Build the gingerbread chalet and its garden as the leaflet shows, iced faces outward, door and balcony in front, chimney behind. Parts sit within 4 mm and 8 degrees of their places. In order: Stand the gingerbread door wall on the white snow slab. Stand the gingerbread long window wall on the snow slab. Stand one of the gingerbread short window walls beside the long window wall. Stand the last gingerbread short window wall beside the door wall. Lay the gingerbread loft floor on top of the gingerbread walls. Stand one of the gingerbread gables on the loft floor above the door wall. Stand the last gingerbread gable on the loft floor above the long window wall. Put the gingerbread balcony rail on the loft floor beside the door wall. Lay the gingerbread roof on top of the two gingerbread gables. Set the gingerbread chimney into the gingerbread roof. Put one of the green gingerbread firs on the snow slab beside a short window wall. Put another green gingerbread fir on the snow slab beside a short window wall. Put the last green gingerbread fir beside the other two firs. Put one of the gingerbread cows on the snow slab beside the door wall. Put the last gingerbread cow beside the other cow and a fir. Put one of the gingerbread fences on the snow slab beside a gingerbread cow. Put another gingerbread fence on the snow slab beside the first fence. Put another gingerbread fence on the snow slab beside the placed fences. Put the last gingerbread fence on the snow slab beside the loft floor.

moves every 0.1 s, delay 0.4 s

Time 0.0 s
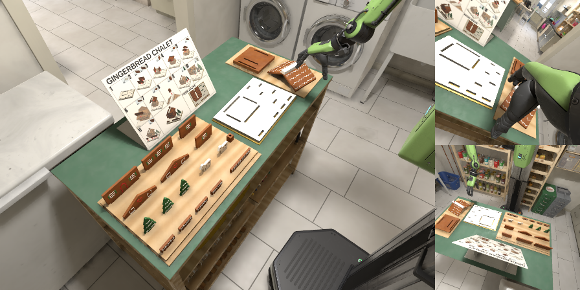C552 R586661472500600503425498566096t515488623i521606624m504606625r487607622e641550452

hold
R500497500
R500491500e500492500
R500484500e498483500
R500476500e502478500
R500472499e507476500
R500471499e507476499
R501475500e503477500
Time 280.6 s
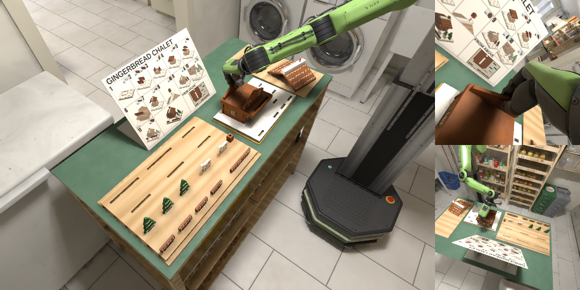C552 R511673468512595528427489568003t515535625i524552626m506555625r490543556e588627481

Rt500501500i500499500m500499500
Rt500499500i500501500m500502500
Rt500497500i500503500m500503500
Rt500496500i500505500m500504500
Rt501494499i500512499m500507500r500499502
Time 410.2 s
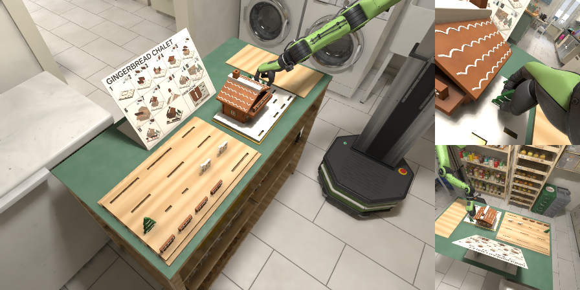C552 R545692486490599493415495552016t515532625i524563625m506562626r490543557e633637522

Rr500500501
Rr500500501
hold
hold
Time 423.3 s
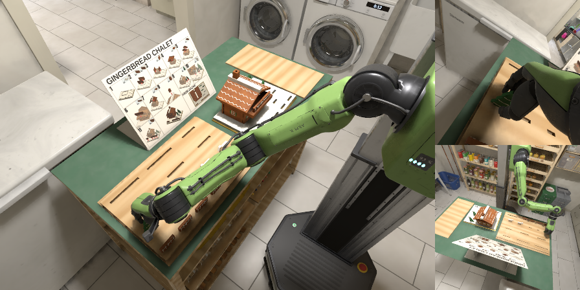C552 R444692333495600496422499562027t515525624i524566625m506568625r490540566e520657374

Rt500504500i500495500m500496500
Ri500495500m500496500
Rt500504500i500494500m500496500
Rt500504500i500495500m500495500
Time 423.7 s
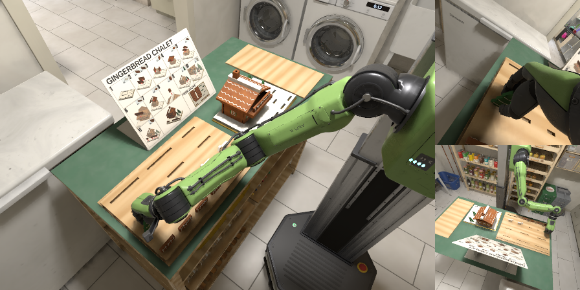C552 R444692333495600496422499562018t515528624i524560625m506563625r490540566e520657374

Ri500497499m500495500
Rt500499500i499499499m500495500
Rt500501500i499498499m500498500
Rt500506498i499495499m500500499r500500499
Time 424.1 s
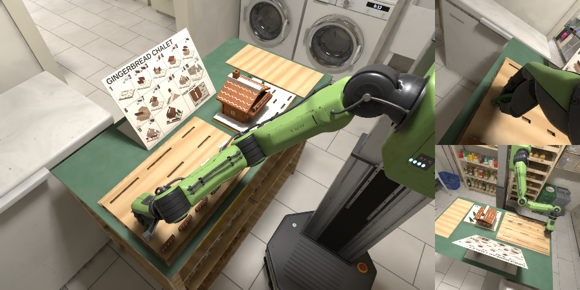C552 R444692333495600496422499562009t515532624i524554626m506558625r490540566e520657374

Rt501512497i499494498m500499498r500500497
Rt501513496i498494498m500497498
Rt501511497r500500497
Ri498493497r500500497
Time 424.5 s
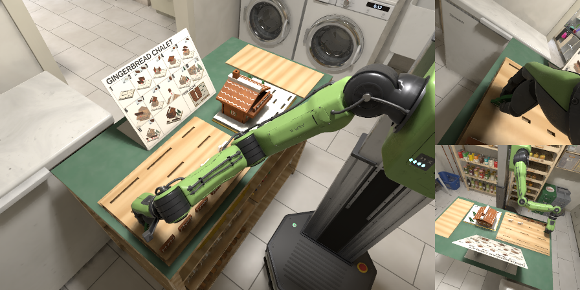C552 R444692333495600496422499562006t515532625i524553626m506553625r490540566e520657374

hold
R501498500r500500497
R500495500e500496500
R500489500i498493498r500501497e500489500
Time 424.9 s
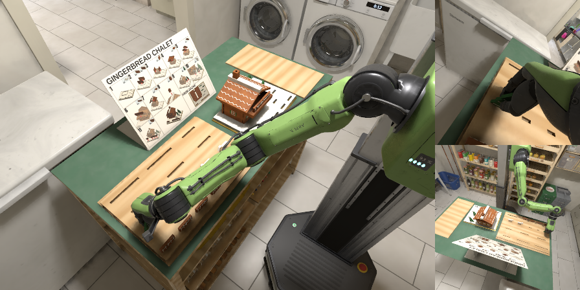C552 R444692333495600496422499562004t515534624i524553626m507554625r490540563e520657374

R500483499e500483500
R501478500e500480500
R501474500r500501498e499478500
R500473500e499477500
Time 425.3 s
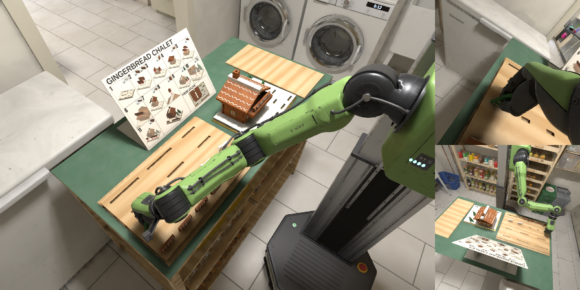C552 R444691333495600496422498562004t515534624i524552626m507554625r490540559e520657374

R500475500e499477500
R500476500e499477500
R500477500e500477500
R500478501e500478500
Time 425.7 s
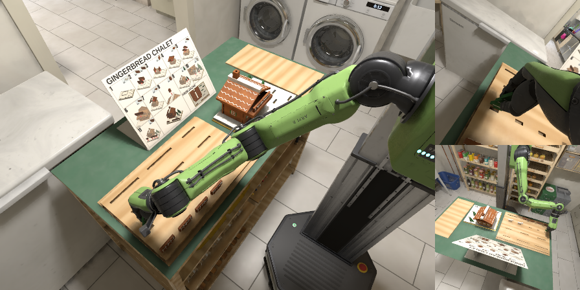C552 R444682333495600496422498562004t515534624i524552626m507554625r490542557e520648374

R500476501e500478500
R500477500e500478500
R500478500e500478500
R501478500e500478500
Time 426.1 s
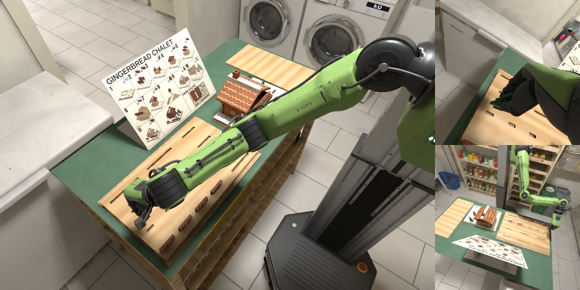C552 R444671332494600496422498562004t515534624i524552626m507554625r490542556e520638374

R501476500e500477500
R501476500e500477500
R500476500e500477500
R500478500e500478500
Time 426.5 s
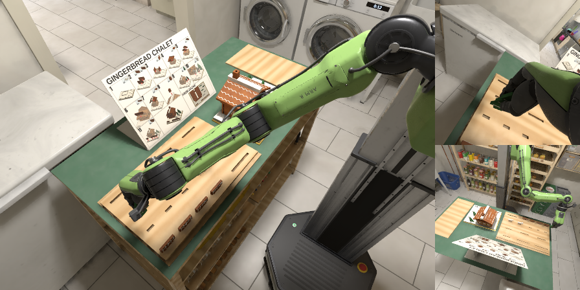C552 R444661333494600496422498562004t515534624i524552626m507554625r490542556e520628374

R500481500e501479500
R500487500e501483500
R500493500e501490500
hold
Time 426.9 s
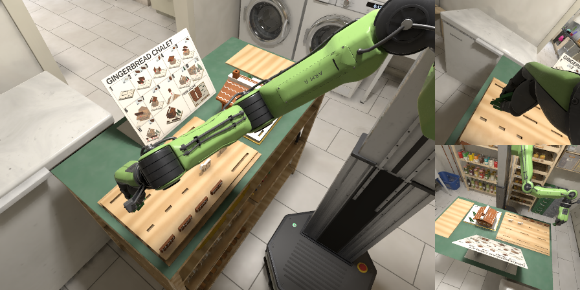C552 R444651332494600496422498562004t515534624i524552626m507554625r490542556e520618374

hold
hold
hold
R500499501
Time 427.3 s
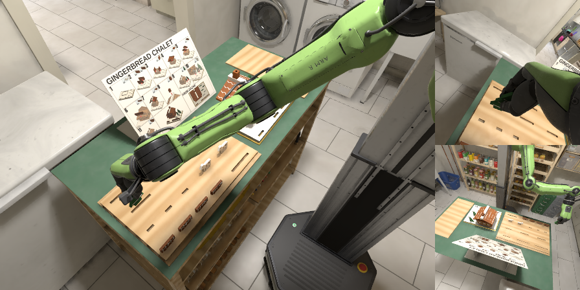C552 R444645333495600496422499562004t515534624i524552626m507554625r490542556e520611374

B498500501
B493500500
R501499500 B486500500
B480500499
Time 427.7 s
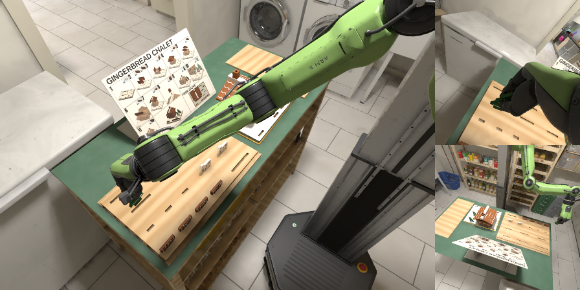C552 R444645333495600496422499562004t515534624i524552626m507554625r490542556e520611374

B474500499
B469500499
B464500499
B459500498
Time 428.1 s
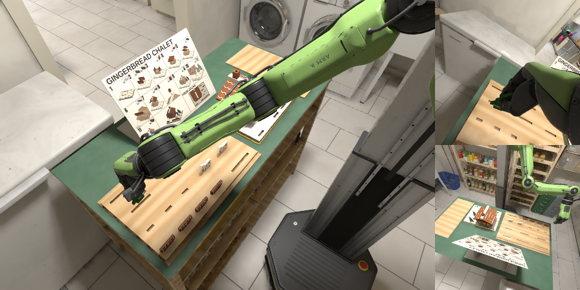C552 R446646335495600496422498562004t515534624i524552626m507554625r490542556e522611376

B454500498
B450500498
B445500498
B441500497
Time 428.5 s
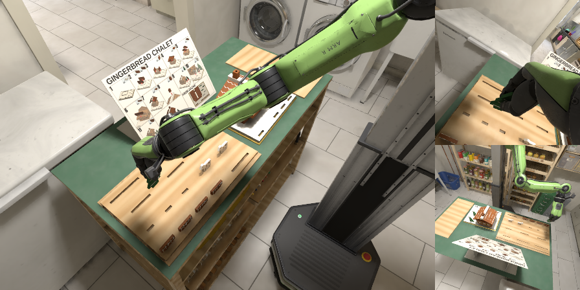C552 R454645347495600496422498562004t515534624i524552626m507554625r490542556e530611387

B438500497
B435500497
B432500497
B429500497
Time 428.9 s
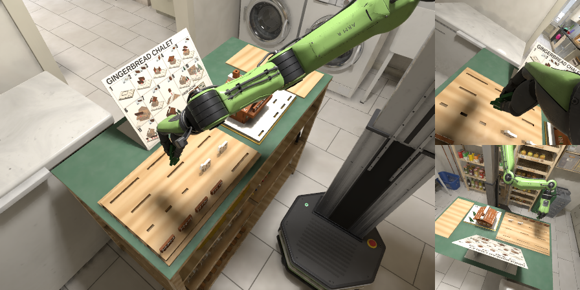C552 R468645366495600496422498563004t515534624i524552626m507554625r490542556e543611404

B428500497
B426500497
B426500497
B425500497
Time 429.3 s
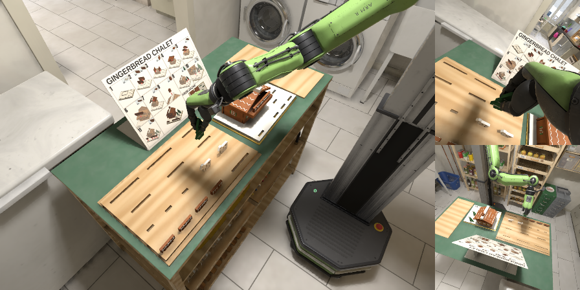C552 R485645390495600496423498563004t515534624i524552626m507554625r490542556e560611427

B425500497
B425500497
Rt503510497i499494498m499496498r500501500 B426500497
B427500497
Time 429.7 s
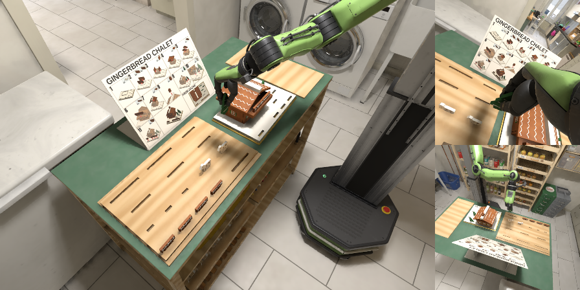C552 R504645417495600496423498564004t515534624i524552626m507554625r490542556e579611453

B429500497
B431500497
B434500498
B437500498
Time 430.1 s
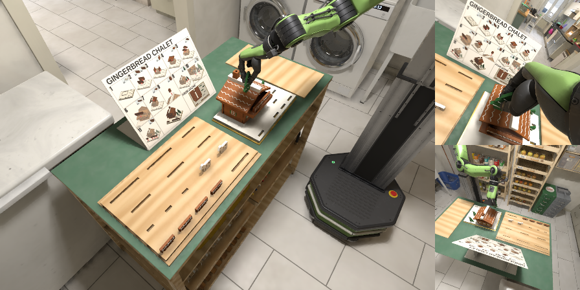C552 R524645443494600496424498564004t515534624i525552626m506554625r490543556e599611479

B440500498
B444500498
B448500498
B453501498
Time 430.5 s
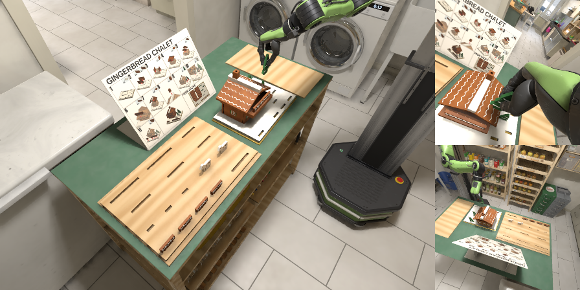C552 R542645468494600496424498565004t516534624i525552626m506554625r490543556e618611503

B457501498
B462500500
B467500501
B473500500
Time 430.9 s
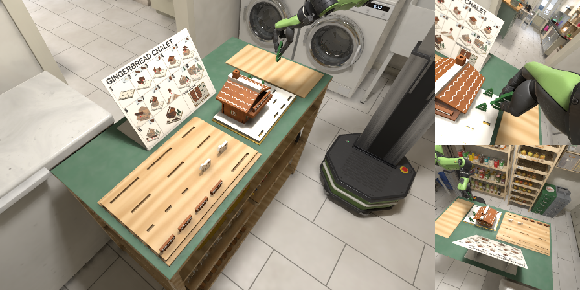C552 R557645487494600496424498565004t516534624i525552626m506554625r490543556e633611523

B479500499
B484500499
B490500500
hold
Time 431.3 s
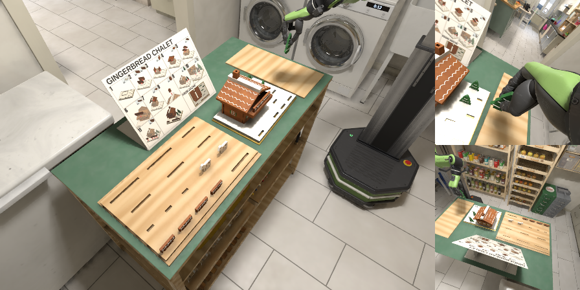C552 R567645500494600496425498566004t516534624i525552626m506554625r490543556e644611536

hold
hold
R497498499
R494495501501499499500t501510497
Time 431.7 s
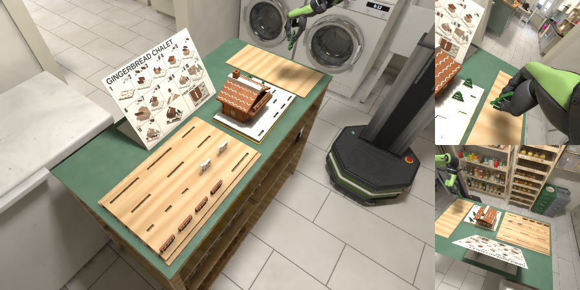C552 R570645505494600496425498566004t516534624i525552626m506554625r490543556e649611542

R490493502502498498500
R487491501502498498500
R483488500501498498500
R480486499501498498500
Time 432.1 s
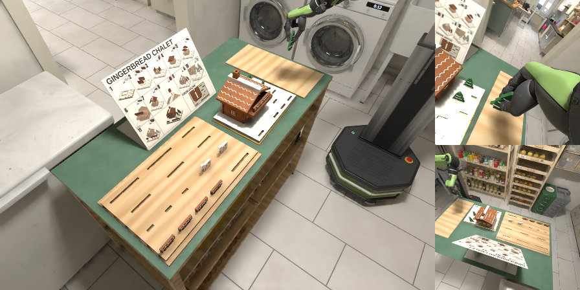C552 R569645504495600496425498566004t516534624i525552626m506554625r490543556e648611542

R479485499500498499500
R480485499499499500500
R481485499498500501500
R481485499497500502500
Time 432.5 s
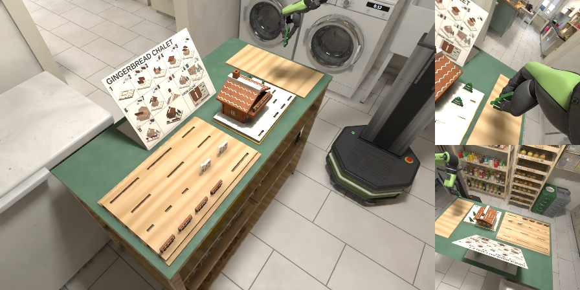C552 R563641505498600498423500563004t515534624i525552626m506554625r490543556e644607538

R481484497497501502500
R482484496496501503500
R484486496496501503500
R486488497496501503500
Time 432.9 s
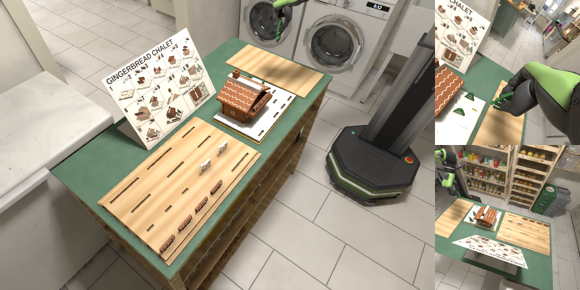C552 R554634504498600496422501562004t515534624i525552626m506554625r490543556e639601533

R490491498497501502500
R494494499498501502500
R497497499
R499499499
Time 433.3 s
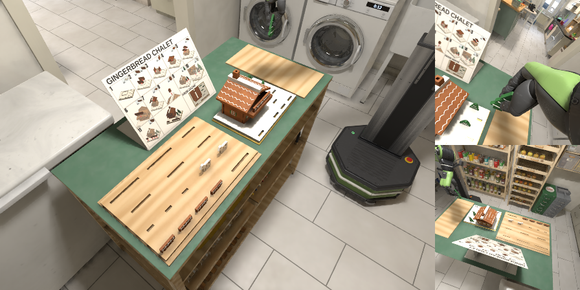C552 R547628502495599490423502563004t515534624i525552626m506554625r490543556e636596529

hold
R501500499500500500500
hold
R500503500
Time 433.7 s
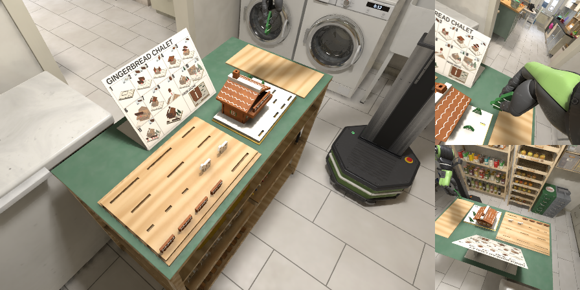C552 R544626502493599488423502564004t515534624i525552626m506554625r490543556e634593528

R500507500i497493497e500506500
R500512500e500513500
R500516500e499518500
R500520500e500520500
R500524500e501521500
R501525500e501521500
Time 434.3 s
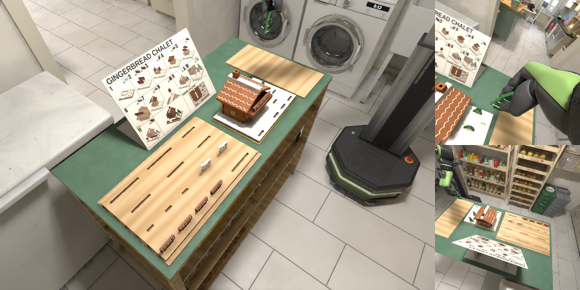C552 R544627502493599487423502564004t515534624i525552626m506554625r490543556e634594528

R501521500e500520500
R500519499e500519499
R500519499e499519499
R500519500e500519500
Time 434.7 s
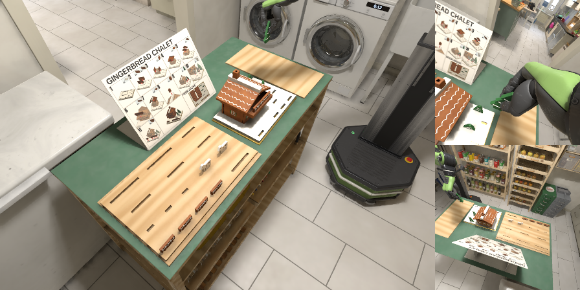C552 R544636502493599488423502564004t515534624i524552626m506554625r490543556e634603528

R500518500e500519500
R500519500e500520500
R500519500e500521500
R500521500e500521500
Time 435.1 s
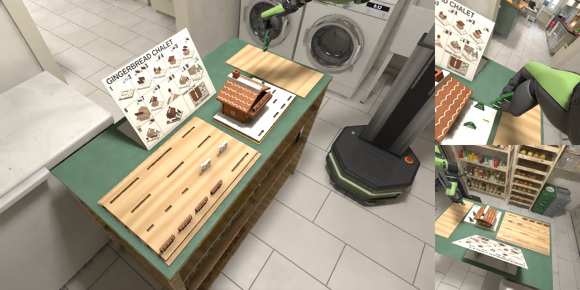C552 R544645502493599487423503564004t515534624i524552626m506554625r490543556e635611527

R500520500e500520500
R501521500e500520500
R501520499e500520500
R500519499e500520499
